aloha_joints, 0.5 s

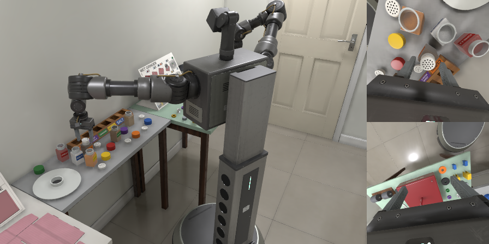R joints -36 130 33 137 -60 14 145, 371 -369 262, 0 0 -100, -31 95 0, 110. L joints 101 63 -125 86 -65 7 69, 479 550 100, 0 0 -100, 70 72 0, 60. Torso joints 754. Base. Camera -905 927 996, 70 -51 -51, -59 -81 0
[1.764, 1.098, -2.186, 1.502, -1.132, 0.115, 1.203, 0.55, -0.624, 2.261, 0.570, 2.388, -1.046, 0.244, 2.537, 1.00, 0.754, 0.000, 0.000, 0.000]

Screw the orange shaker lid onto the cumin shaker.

[1.827, 1.094, -2.143, 1.569, -1.234, 0.117, 1.343, 0.55, -0.625, 2.259, 0.569, 2.386, -1.047, 0.243, 2.535, 1.00, 0.754, 0.000, 0.000, 0.000]
